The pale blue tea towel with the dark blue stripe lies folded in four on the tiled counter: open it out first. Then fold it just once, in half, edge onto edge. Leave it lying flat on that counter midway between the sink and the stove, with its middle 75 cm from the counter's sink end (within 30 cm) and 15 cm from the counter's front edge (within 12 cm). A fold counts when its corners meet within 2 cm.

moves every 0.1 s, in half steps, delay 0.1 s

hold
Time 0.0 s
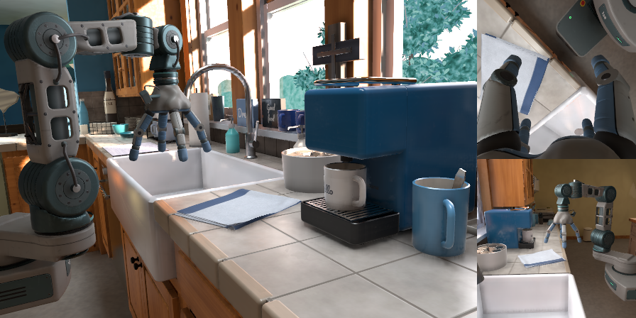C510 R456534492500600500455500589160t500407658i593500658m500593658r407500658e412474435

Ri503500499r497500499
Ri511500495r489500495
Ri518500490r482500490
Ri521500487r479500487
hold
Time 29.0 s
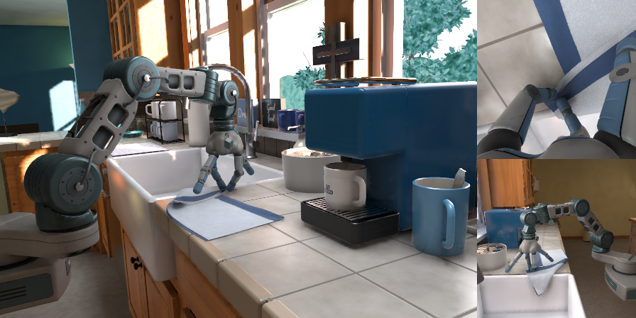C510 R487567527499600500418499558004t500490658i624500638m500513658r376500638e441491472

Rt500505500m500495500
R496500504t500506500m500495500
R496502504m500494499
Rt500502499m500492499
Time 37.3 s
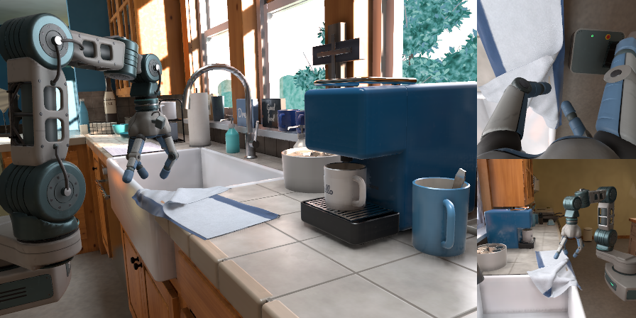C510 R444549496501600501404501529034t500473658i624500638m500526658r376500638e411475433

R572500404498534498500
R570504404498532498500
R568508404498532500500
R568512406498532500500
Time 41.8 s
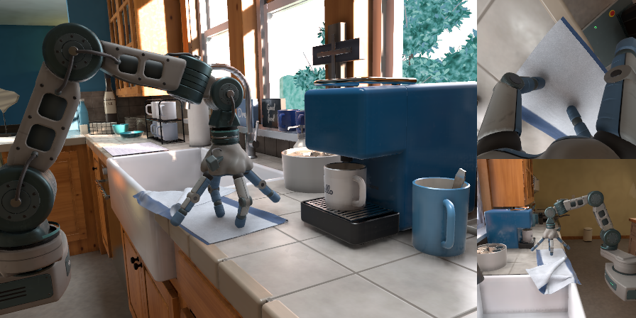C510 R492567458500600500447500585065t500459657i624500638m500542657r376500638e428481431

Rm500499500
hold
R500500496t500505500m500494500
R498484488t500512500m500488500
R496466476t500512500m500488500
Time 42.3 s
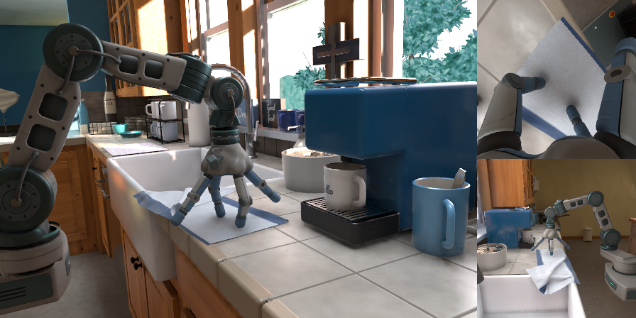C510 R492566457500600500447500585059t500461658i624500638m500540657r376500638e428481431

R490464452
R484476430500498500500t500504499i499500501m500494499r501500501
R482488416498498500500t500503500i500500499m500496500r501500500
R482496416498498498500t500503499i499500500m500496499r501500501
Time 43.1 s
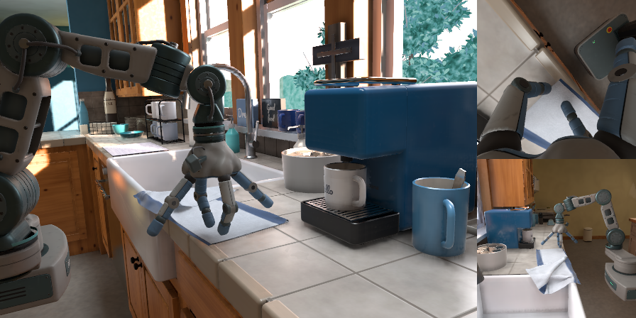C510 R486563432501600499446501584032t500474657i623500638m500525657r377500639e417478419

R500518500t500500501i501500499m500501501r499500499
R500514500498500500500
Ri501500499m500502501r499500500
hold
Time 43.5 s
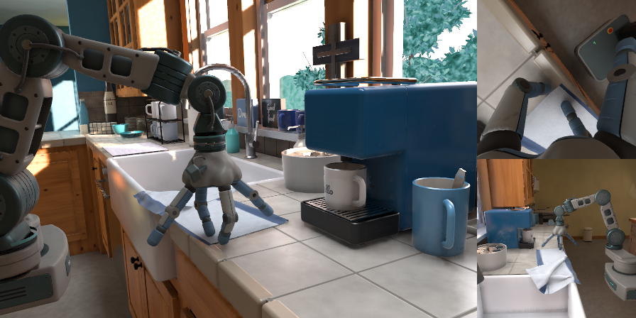C510 R486567432501600498446502584032t500474658i624500638m500525657r376500638e418479419

hold
R498500502t500506500m500496501
R496500506498500498500
R496500506t500506499m500495500
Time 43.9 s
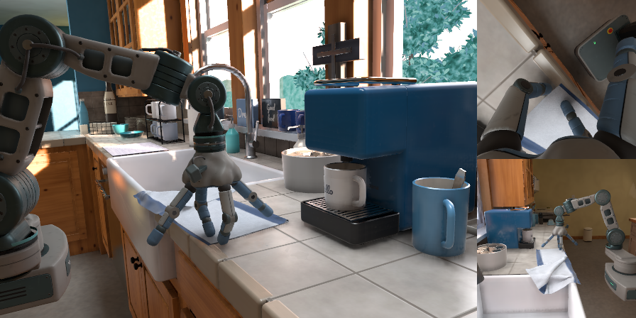C510 R486567432501600498446503584025t500478658i624500638m500522658r376500638e418479419

R498502504t500506500m500495500
R498502504t500505500m500495500r500500499
R498500504t500505500m500495500
R498500506t500506500m500495500
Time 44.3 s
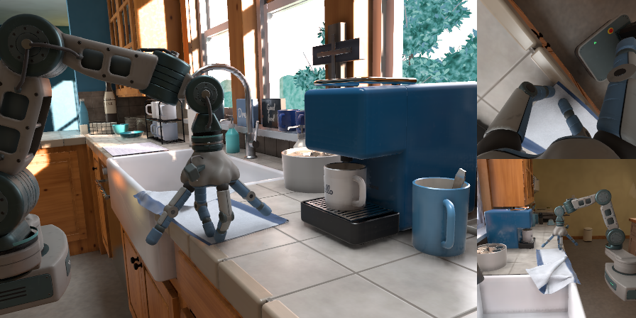C510 R485567433502600497446503584014t500484658i624500638m500517657r376500638e418479419

R498500506t500505500m500495500
R496500504t500506500m500495500
R496500504t500506500m500495500
R496500504t500506500m500495500
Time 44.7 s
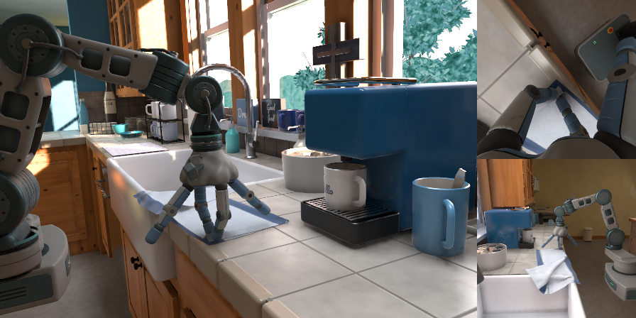C510 R485567434502600497446503584002t500491658i624500638m500511657r376500638e417478420

R498500504t500506500m500495500
R498502504t500502499m500493499
R498502506t500507496i499500501m500492496
Rt500510495i494500505m500489494r504500503
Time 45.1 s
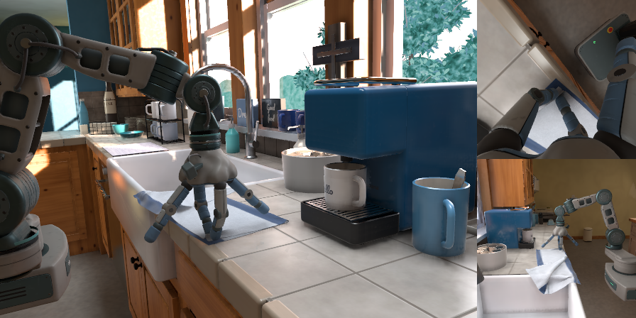C510 R484566435502600497446503584000t500491660i624500638m500510659r376500638e417478420

Ri493500506r506500505
Ri493500505r507500506
Ri493500505r507500505
R500500500i493500505r507500505
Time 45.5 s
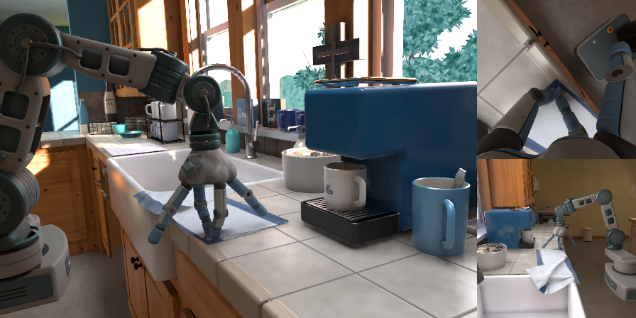C510 R484566435502600497446503584000t500492660i617500644m500511659r382500644e417478420

R502484502r507500505
R506466504i496500503r506500504
R508458504i496500503r505500503
R508462504i496500503
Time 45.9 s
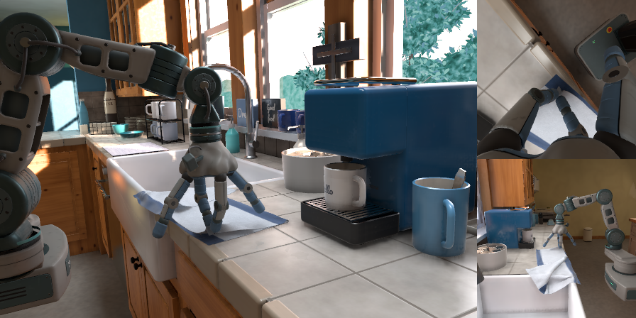C510 R485562436502600497446503584000t500493660i611500648m500511659r390500649e416478420

R506478502r502500501
Rr501500501
hold
hold
hold
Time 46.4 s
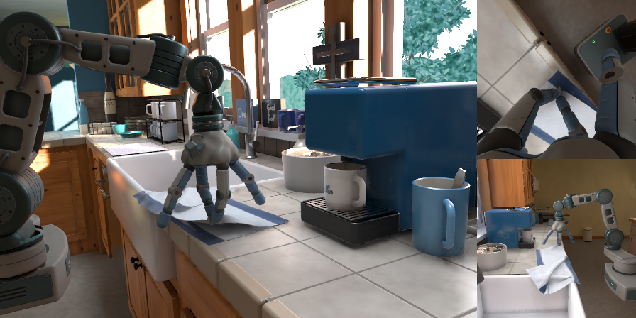C510 R486558436502600497446503584000t500493660i607500651m500511659r393500651e416478420

R504482512500502502500
R512460524502508502500
R524444540504512500500
R532436550504514498500
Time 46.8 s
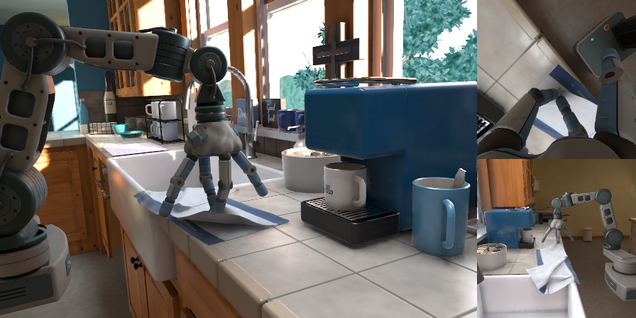C510 R487552440501600498449502586000t500493660i607500651m500511659r393500651e417477421

R546436562504516494500
R556444570502516490500
R564458572502514488500
R570470574504514488500
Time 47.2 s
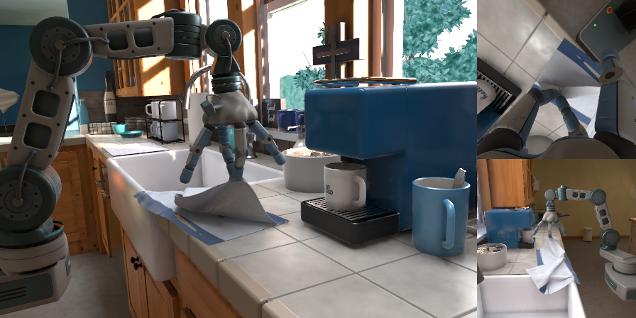C510 R498539453506600500459502591000t500493660i607500651m500511659r393500651e425478428

R576484574504514488500
R578496572504514490500
R580510572502514492500
R582524566502514494500
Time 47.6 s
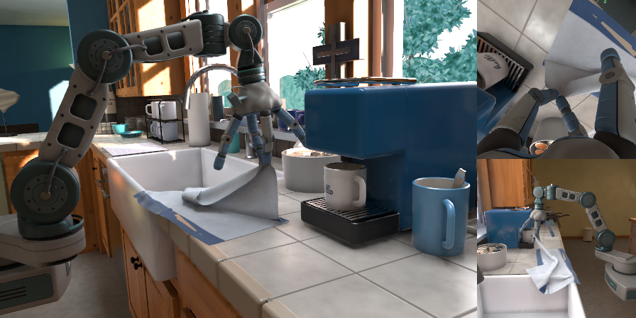C510 R514536469513599502469502595000t500493660i607500651m500511659r393500651e437482442

R580538562504514496500
R578548552504514498500e576562554
R572558542504514500500
R566568538502514500500
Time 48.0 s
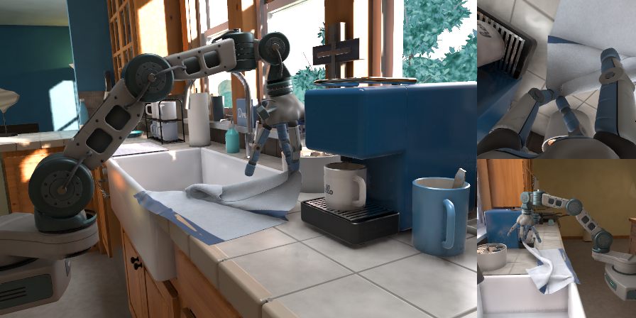C510 R531544481515599503480500598000t500493660i607500651m500511659r393500651e454492456

R554568524502514502500
R542564514502512502500
R530556508500510502500
R522542504500506502500
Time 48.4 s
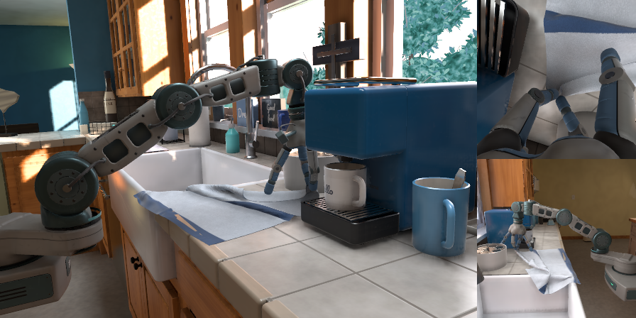C510 R542559486512599503489498599000t500493660i607500651m500511659r393500651e466507463

R512522504
R504508498500502500500
R500498498
hold
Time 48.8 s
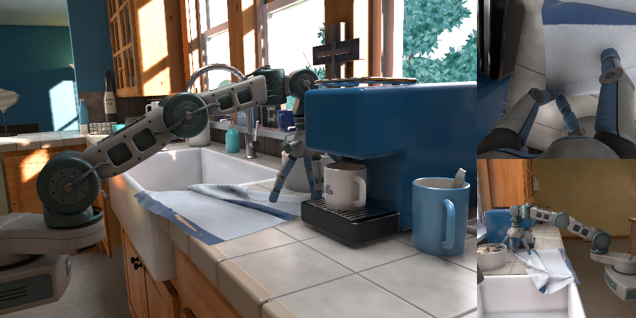C510 R544563486512599503492498600000t500493660i607500651m500511659r393500651e469511464

hold
Rt500509496m500489495
R500500500t500502497i504500497m500495496r496500497
Rt500488500i512500492m500507498r488500492
Rt500482498i514500490m500514498r486500490
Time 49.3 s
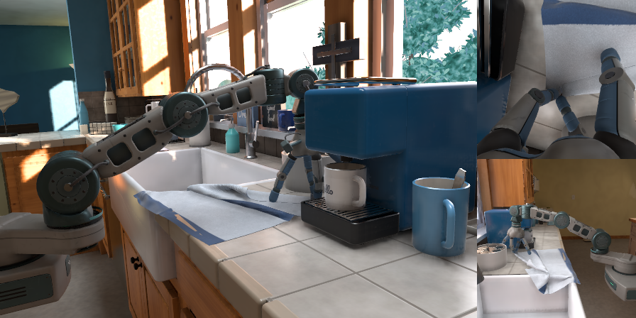C510 R544563486512599503492498600000t500492660i608500651m500511659r392500651e469511464

Ri513500490m500516500r487500490
Rt500491499m500510500
hold
hold
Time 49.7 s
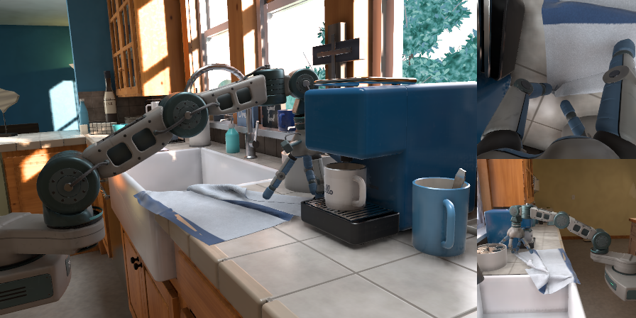C510 R544563486512599503492498600031t500475658i623500640m500525658r378500640e469511464

hold
R500502500
hold
R500502500
hold
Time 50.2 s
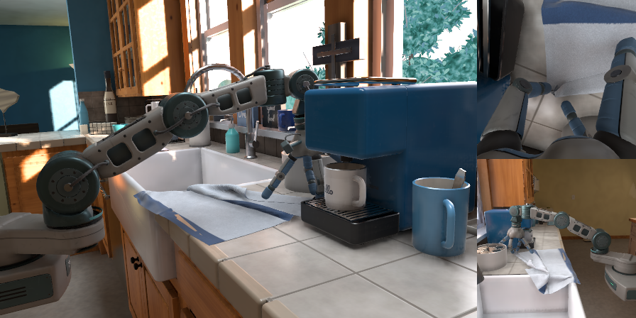C510 R544563486512599503492498600033t500474658i624500638m500526657r376500638e469511464

hold
R500502500
hold
hold
hold
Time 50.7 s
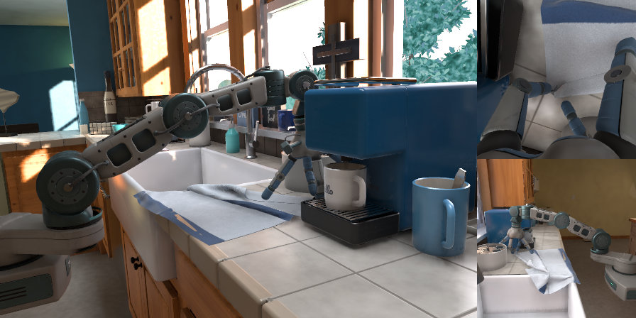C510 R544564486512599503492498600033t500474658i624500638m500526657r376500638e469512464

R496478498502500496500
R490456500502502492500
R470440508502510494500
R450440522504520496500
R426452534504532502500
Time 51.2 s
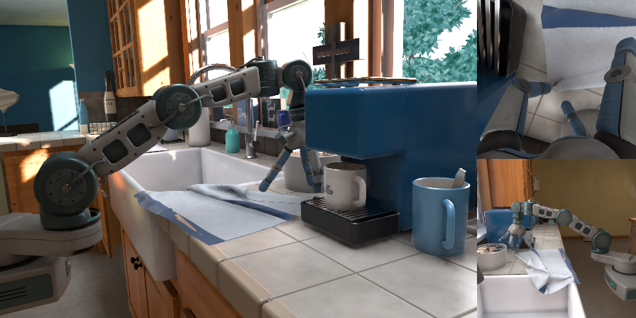C510 R540554488516599503497497600033t500474658i624500638m500526657r376500638e462503463

R408466538504542510500e448458520
R402480552504548512500
R404490560504550514500
R406496564504552512500
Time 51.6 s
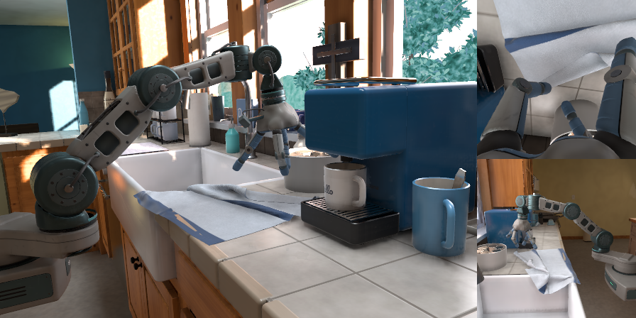C510 R523548496513599503524494597033t500474658i624500638m500526657r376500638e453496466

R410504572502552512500
R416512580500554512500
R424520582500554510500
R432522578500548510500
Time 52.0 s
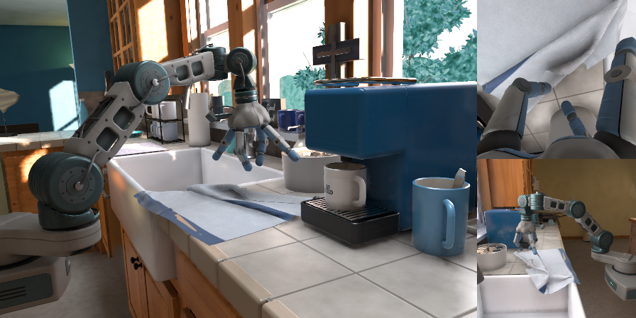C510 R504548511506600502560495580033t500474658i624500638m500526657r376500638e446494475

R440520568500542508500
R454514552498534506500
R468510536498524504500
R484506518
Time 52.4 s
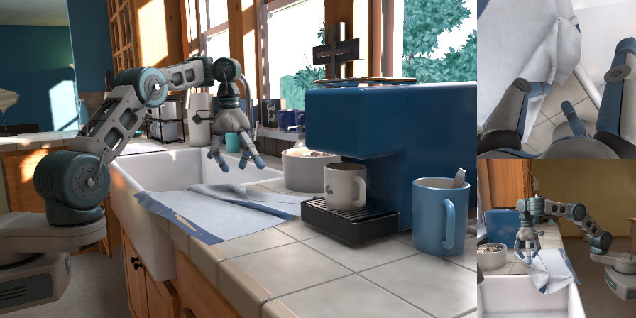C510 R491552526501600500583499555033t500474658i624500638m500526657r376500638e442496487

hold
hold
hold
hold
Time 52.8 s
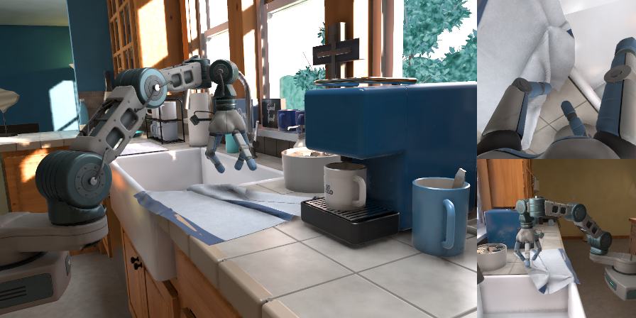C510 R489553528500600500585500553033t500474658i624500638m500526657r376500638e441496488

R502500500500502500500
R504500498500506500500
R508502498500508500500e504500496
R512502498498512500500e502498486
R514502498498518498500e502498486
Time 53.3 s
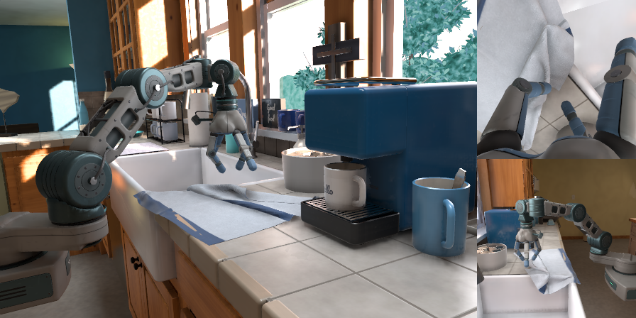C510 R491553527500600499587500549033t500474658i624500638m500526657r376500638e442496487

R516504498498522498500e504498484
R518504500500524498500e508498480
R518506500500526498500e508498478
R512506502500528498500e504500478
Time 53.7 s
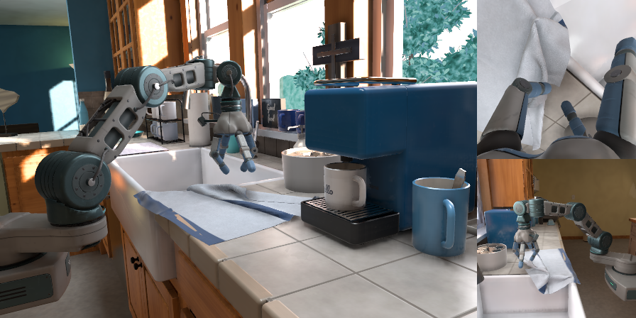C510 R494554527501600497593500536033t500474658i624500638m500526657r376500638e443495484

R508506502502530498500e504500476
R506506502502530500500e508500476
R502506502504530500500e510500476
R496506502504530500500e506500474
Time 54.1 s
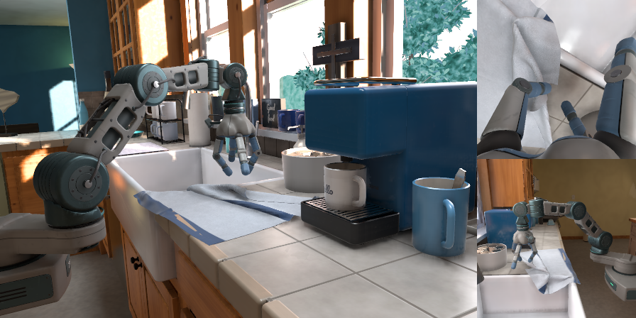C510 R495556527501600497599499515033t500474658i624500638m500526657r376500638e444494480

R492504500504526502500e508500476
R492504500504524502500e508502480
R492504500504520502500e506502480
R490502500502516502500e504500486
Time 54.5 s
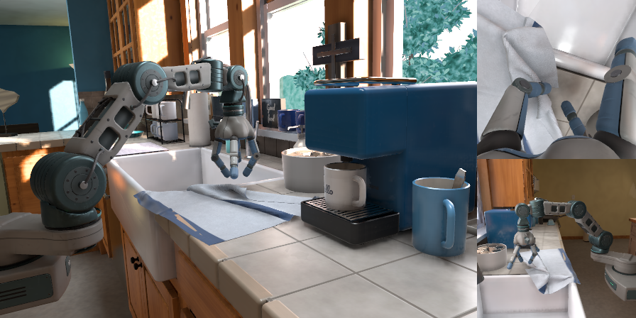C510 R494557528500600499600500493033t500474658i624500638m500526657r376500638e445494475

R490502498502512504500e506496488
R496504498502508502500e504498492
hold
hold
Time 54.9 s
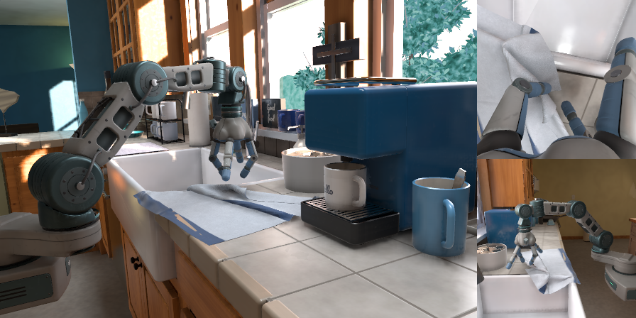C510 R492558528499600500599501486033t500474658i624500638m500526657r376500638e445494474

hold
R500500500
hold
R498512500
R500526500
